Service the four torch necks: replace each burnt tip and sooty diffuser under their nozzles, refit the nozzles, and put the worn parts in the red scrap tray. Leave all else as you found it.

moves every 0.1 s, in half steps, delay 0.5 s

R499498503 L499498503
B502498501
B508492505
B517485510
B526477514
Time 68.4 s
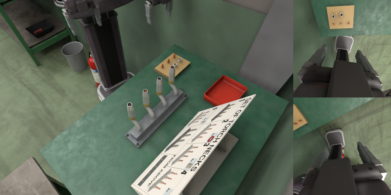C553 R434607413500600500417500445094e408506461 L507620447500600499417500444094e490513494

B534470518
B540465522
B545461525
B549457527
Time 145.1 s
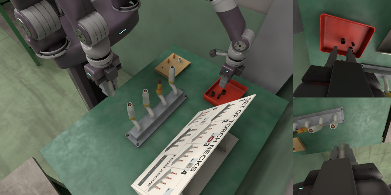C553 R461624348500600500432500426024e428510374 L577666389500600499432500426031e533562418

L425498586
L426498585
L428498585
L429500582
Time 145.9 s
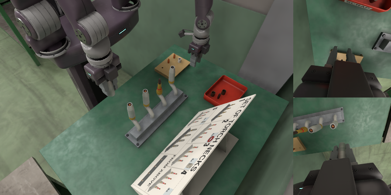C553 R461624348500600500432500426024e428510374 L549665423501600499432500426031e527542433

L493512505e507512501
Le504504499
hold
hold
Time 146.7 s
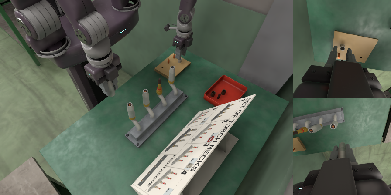C553 R461624348500600500432500426024e428510374 L535669439500600500432500426031e529542441

L498520501
L496512501
L498506501
hold
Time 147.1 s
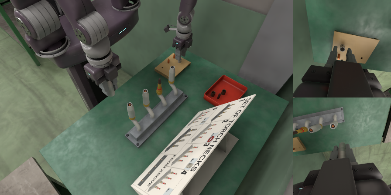C553 R461624348500600500432500426024e428510374 L535671439500600500432500426031e531544440

hold
L498498501500500500478
hold
hold
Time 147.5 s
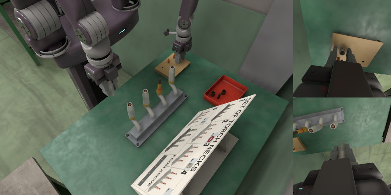C553 R461624348500600500432500426024e428510374 L535676439500600500432500426031e532549440

hold
hold
hold
L498492501
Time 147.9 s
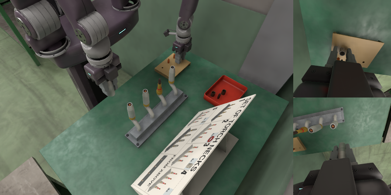C553 R461624348500600500432500426024e428510374 L535676439500600500432500426017e533549440

L498484501
L498468501
L497450499
L493426488
L485410474
L476408456
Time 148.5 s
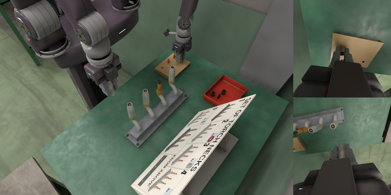C553 R461624348500600500432500426024e428510374 L535675439500600500432500426017e533549440

L470416441
L468420431
L467422429
L465422428
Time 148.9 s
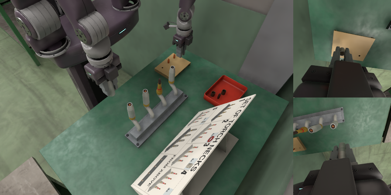C553 R461624348500600500432500426024e428510374 L534663437500600500432500426017e527539440

L465424428
L463430424
L461436419
L458448411
